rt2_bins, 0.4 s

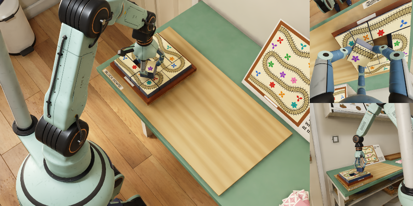R 391 146 120, 0 0 -100, 79 61 0, 58, tips 0 -35 146, 33 20 146, -33 19 146. Base. Camera -105 -651 1345, 28 45 -85, 78 -62 -7

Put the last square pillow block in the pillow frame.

0 134 147 128 127 128 187 176 128 128 128 128 128 128 128 129 128 128 128 128
